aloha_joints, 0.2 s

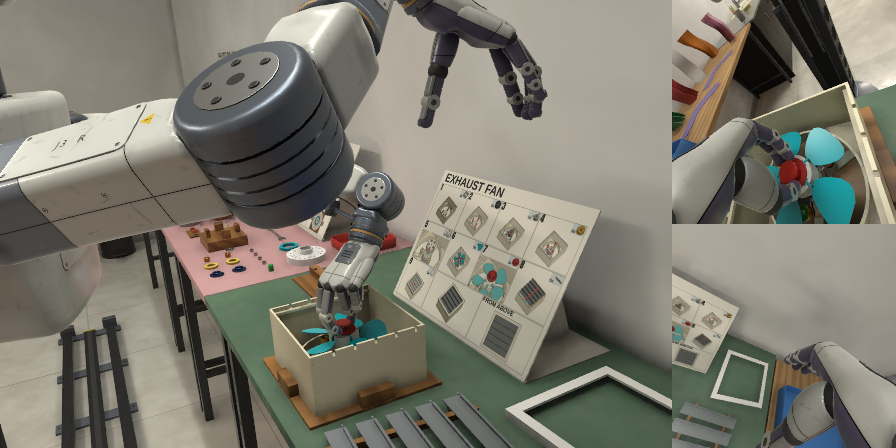R joints 100 29 -65 86 -114 99 -129, 623 -122 1260, 0 0 -100, 100 0 0, 96, tips 15 -12 123, 21 106 124, 4 106 125, -13 107 122, -28 104 102. L joints 84 33 -104 82 125 -77 -104, 485 122 899, 1 -1 -100, 80 60 0, 24, tips 16 -28 124, 24 -66 125, 7 -69 125, -10 -43 56, -22 -42 51. Torso joints 730. Base. Camera 353 -763 1346, 14 95 -29, 98 -17 -8
[1.458, 0.577, -1.807, 1.423, 2.183, -1.349, -1.819, 0.25, 0.016, -0.028, 0.124, 0.024, -0.066, 0.125, 0.007, -0.069, 0.125, -0.010, -0.043, 0.056, -0.022, -0.042, 0.051, 1.747, 0.499, -1.135, 1.507, -1.997, 1.727, -2.258, 1.00, 0.015, -0.012, 0.123, 0.021, 0.106, 0.124, 0.004, 0.106, 0.125, -0.013, 0.107, 0.122, -0.028, 0.104, 0.102, 0.730, 0.000, 0.000, 0.000]

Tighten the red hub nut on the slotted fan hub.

[1.465, 0.414, -1.832, 1.309, 2.087, -1.630, -2.220, 0.10, 0.016, -0.042, 0.120, 0.023, -0.058, 0.124, 0.006, -0.061, 0.123, -0.010, -0.043, 0.055, -0.021, -0.041, 0.051, 1.742, 0.503, -1.135, 1.515, -1.998, 1.724, -2.254, 1.00, 0.015, -0.012, 0.123, 0.021, 0.106, 0.124, 0.004, 0.106, 0.125, -0.013, 0.107, 0.122, -0.028, 0.104, 0.102, 0.733, 0.000, 0.000, 0.000]
